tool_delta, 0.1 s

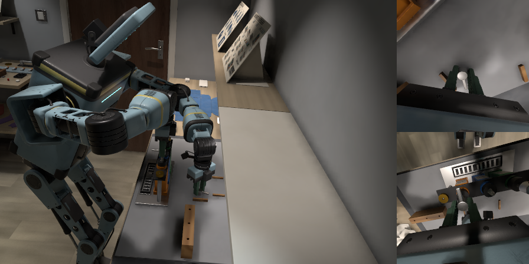R -81 622 1000, 0 100 0, 1 0 100, 23. L 71 806 1017, -1 100 -1, 74 1 68, 23. Base. Camera 831, 4 47 88, 100 -8 0

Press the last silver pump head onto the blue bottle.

R500500500500500500477 L500500500500500500477 B500500500
